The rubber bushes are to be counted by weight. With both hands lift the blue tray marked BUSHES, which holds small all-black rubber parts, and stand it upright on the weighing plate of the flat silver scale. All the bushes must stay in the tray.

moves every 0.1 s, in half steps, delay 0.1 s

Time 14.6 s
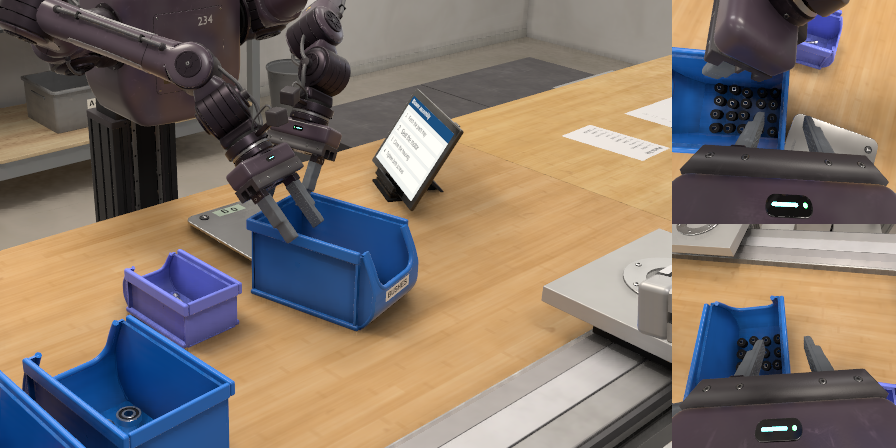C524 R492650568559571461445500416056e382581621 L482653601473587458416500555055e501580709

R499518504500500500460 L501518504500500500460e496510492
hold
hold
R499496502500500500460 L499498504500500500460
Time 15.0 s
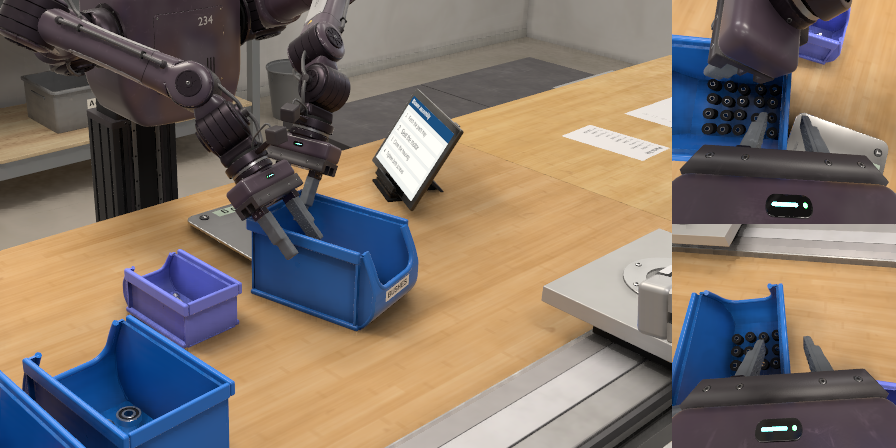C524 R492654568559571461445500416033e382582620 L482657601473587458416500555026e500580709

R499498502500500500467
hold
hold
hold
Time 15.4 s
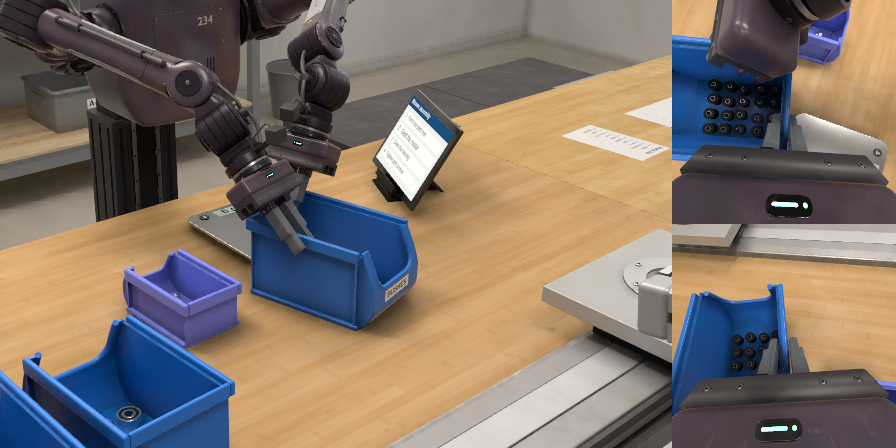C524 R492654568559571461445500416013e382582620 L482657601473587458416500554009e500580709

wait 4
L499500504
hold
hold
R499488502 L499490504
R499476502 L499478504
R501454503 L499458504
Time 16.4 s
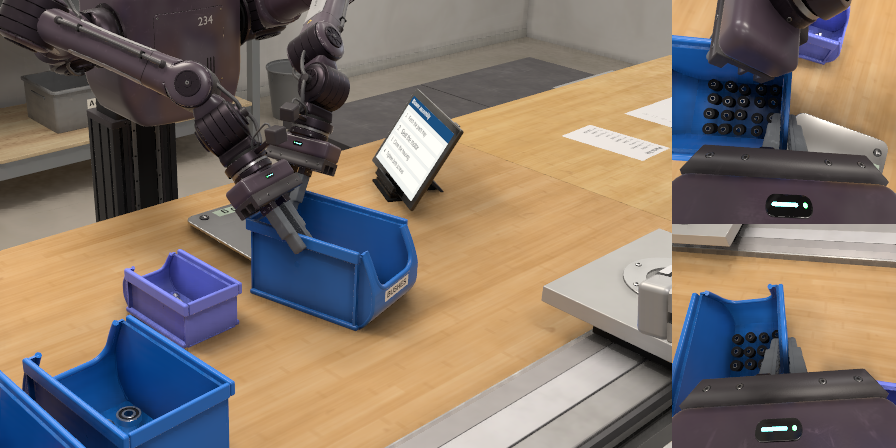C524 R492654568559571462445500416012e382581620 L482656601472587459416499555009e500580709

R502442505 L500448506
R501448504 L500454506
R501462504 L501468504
R501480503
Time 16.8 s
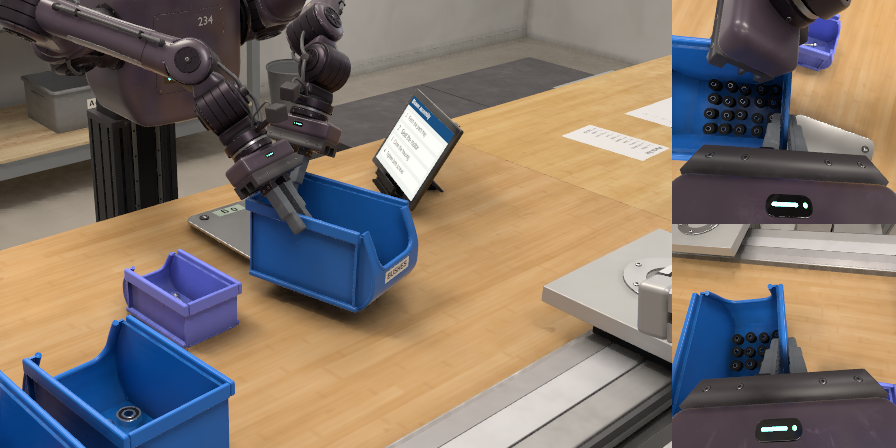C524 R492644568559571462446500416012e381578622 L482647601473587458416500555009e499576710

R501492503 L501496504
hold
hold
L498498506
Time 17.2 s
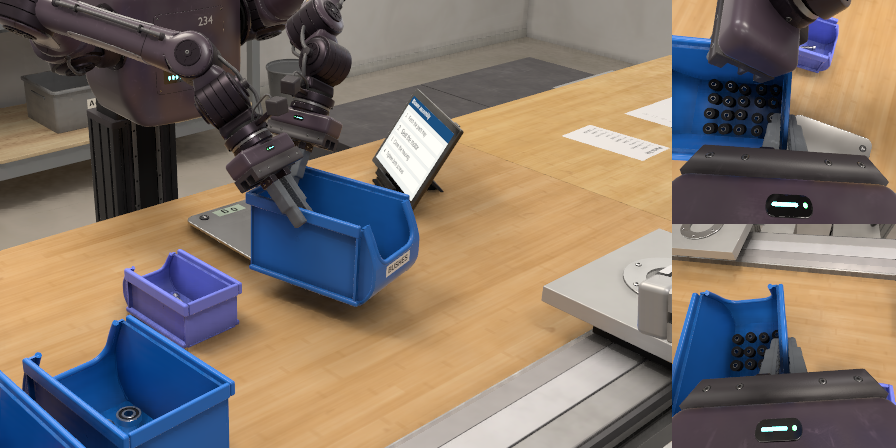C524 R492643568559571462446500416012e381578622 L482646601472587458416500555009e499576710

hold
R501492504
hold
hold
R495492513 L495498513
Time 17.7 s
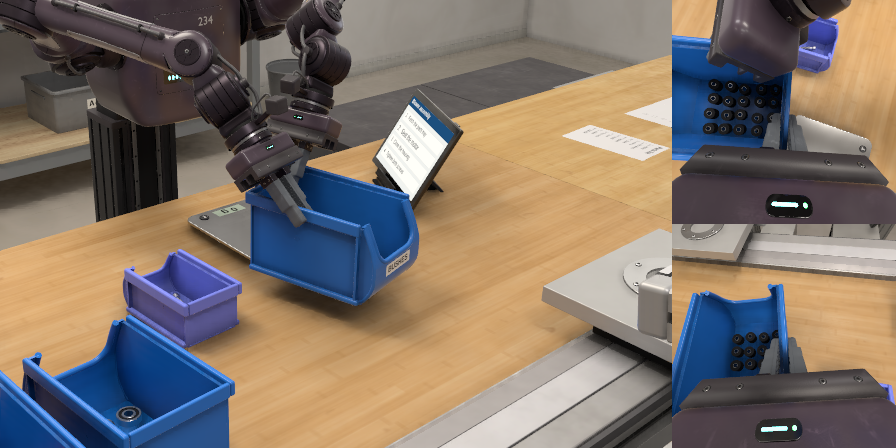C524 R492643568559571462446500416012e381578622 L482646601473586458416500554009e499576710

R490492522 L488498523
R481492536 L481498536
R475494548 L473498548e513484524
R468494561 L466500562e519480532
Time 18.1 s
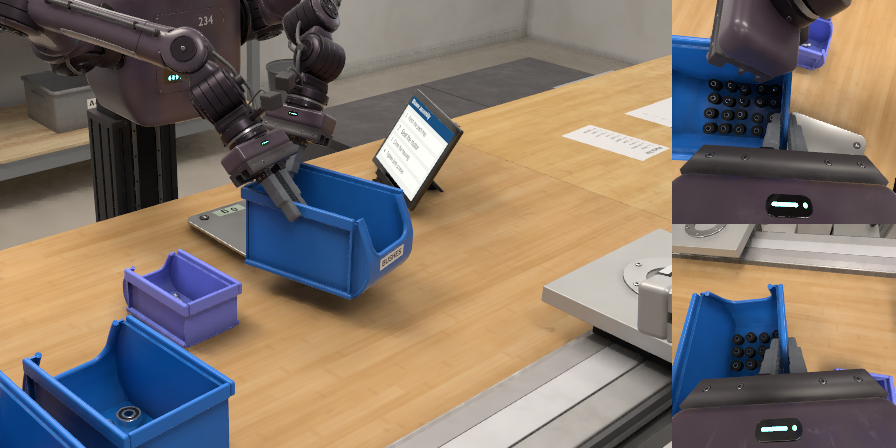C524 R488643574559571461446499416012e376576623 L478646607473586457416500554010e503573716

R462494572 L462498572e521480537
R459494575501500498500 L458498577e522482540
R458496577 L458500577e518484538
R458498577 L457500576e517486536
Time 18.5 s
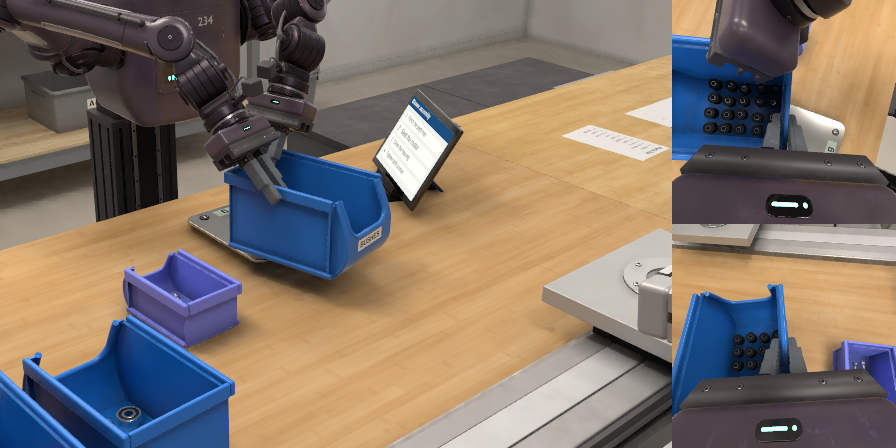C524 R480643590559571461446499416012e365576624 L469645623473586457416501554010e508568726

R458498577 L458500577e517488536
R458496577 L458498577e513488534
R458498577 L458500577502500501500e512490534
R462502572 L460504571e510494527
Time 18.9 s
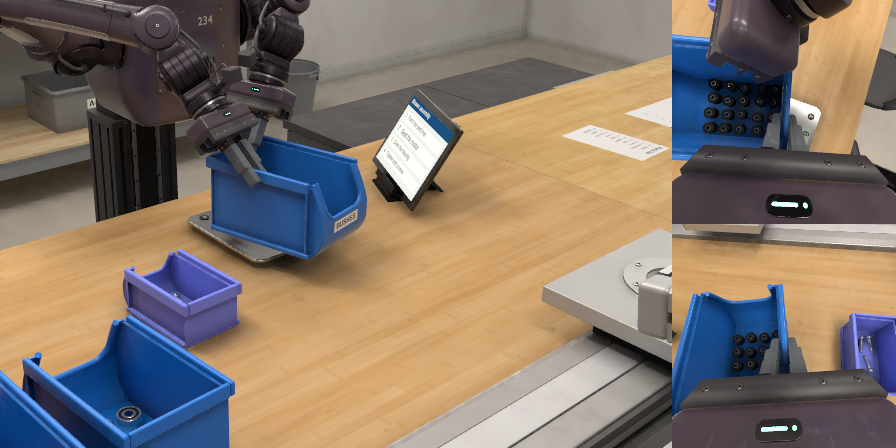C524 R471643607559571462446499416012e357576626 L460646639473586457415500553010e512564735

R468510561 L466510560e509498518
R480520540 L478520539e507504505
R489526519 L489528519e505508493
R495524509 L495526509
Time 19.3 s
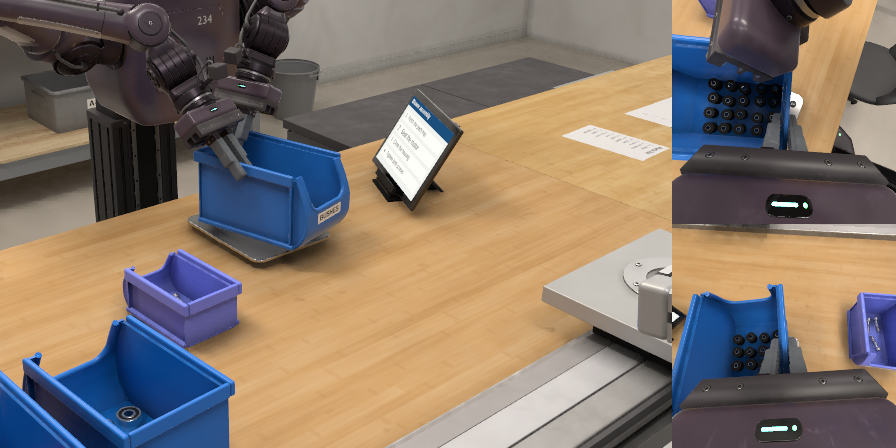C524 R466648616559571462446500416012e354577626 L455651648473586457415500553009e514565738

R498518506 L498518506
L499508504
hold
R501500504
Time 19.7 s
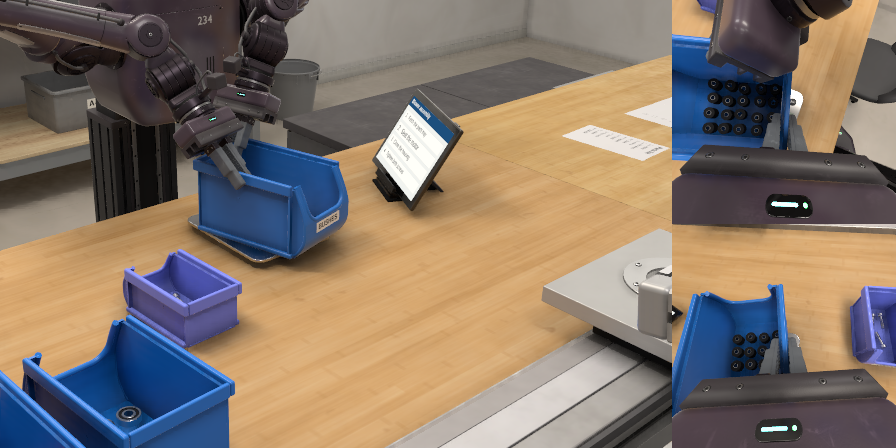C524 R465649616560571462446500416012e354578626 L455652648473587458416500554009e514565737

hold
R501502504500500500540 L499502504500502500540
R499502504500500500540 L499502504500502500540
R499500504500502500540 L499502504499502502540
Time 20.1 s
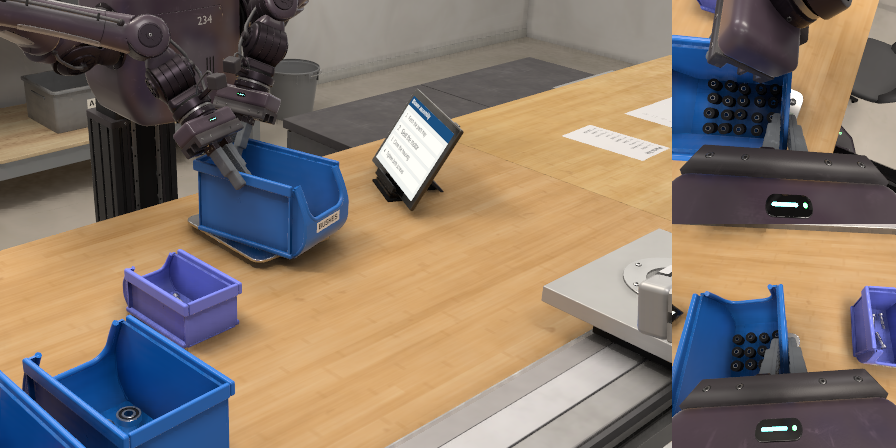C524 R465649616560571462446500416012e354578626 L455652648474587458416500554009e514565737

R499500504500502500540 L499502504499500502540
R499500504500500500534 L501500503500500500534
hold
R499500502
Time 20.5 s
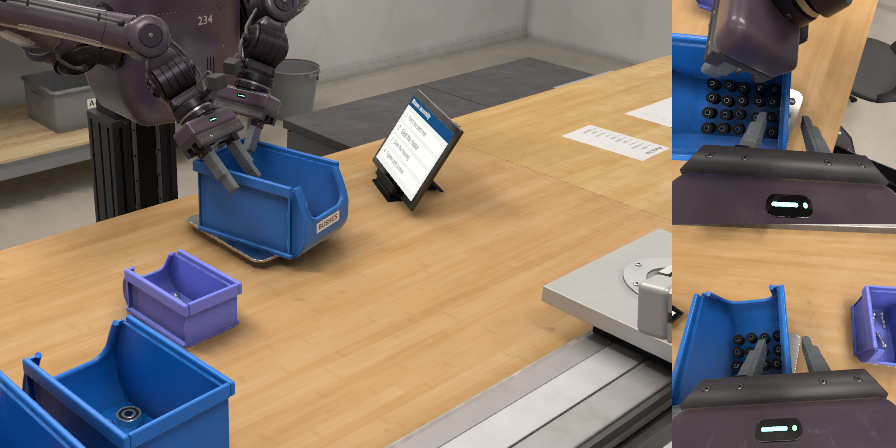C524 R465650616560571462446500416055e354578626 L455653648473587458416500554049e514566736

hold
hold
hold
R499498504 L501496504
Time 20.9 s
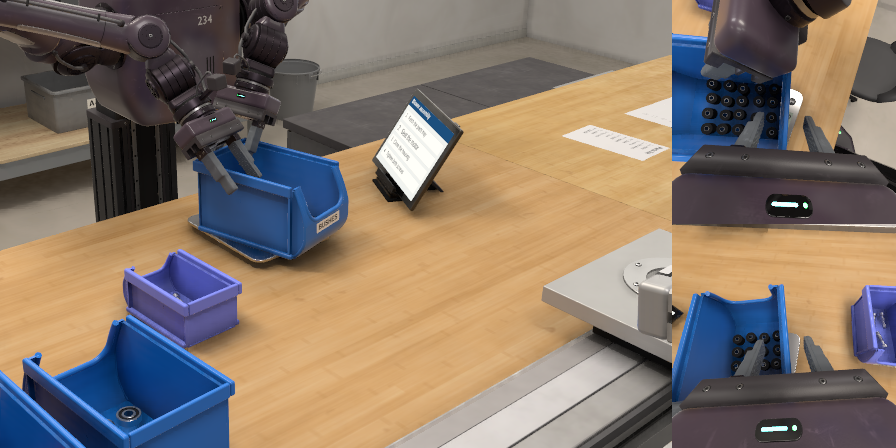C524 R466650616560571462446500416056e355578626 L455653648473587458416500554056e514566736

R494492506 L502490507
R486482510e487508502 L507480511
R476468519 L512462519
R468456525 L514446526
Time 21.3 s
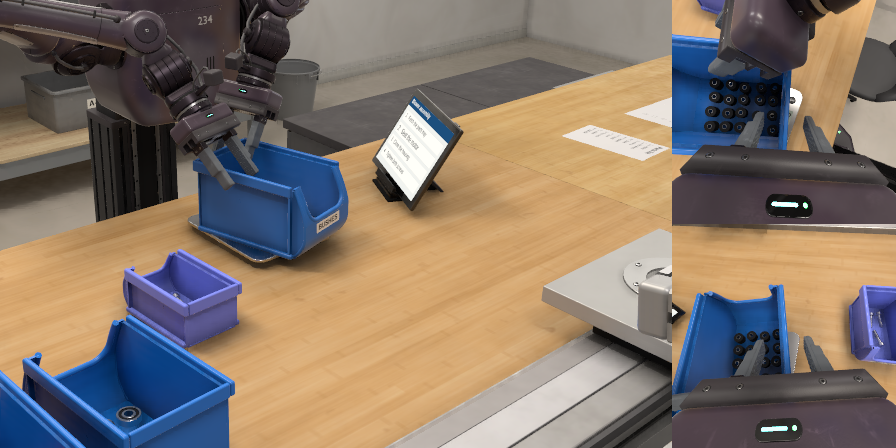C524 R463646618560571462446501416056e351579627 L457648650473587458416500554056e515564741

R463442527 L517430531e502480554
R460432529 L517422531e499478557
R464436525 L514426526e498482548
R472444520 L512438521e498488537
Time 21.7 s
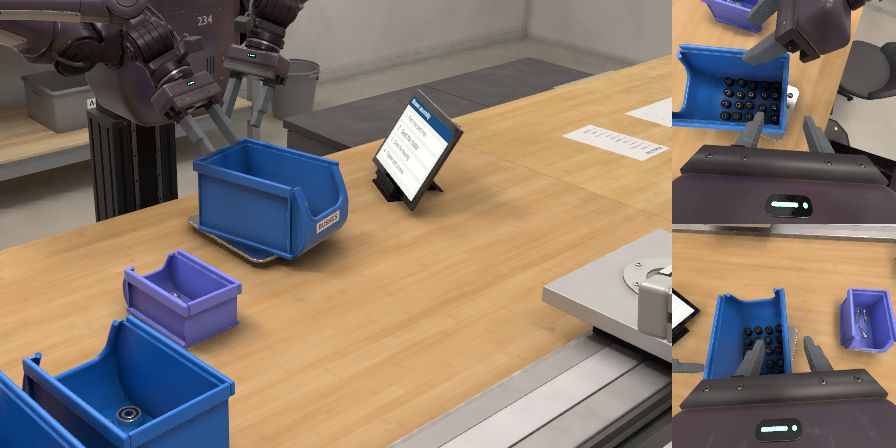C524 R454633623560570462446500416056e341579631 L460632656473587458416500554056e515560753

R483460513 L510456514e497492527
R490476509 L507474509
R496488505 L504488506
hold
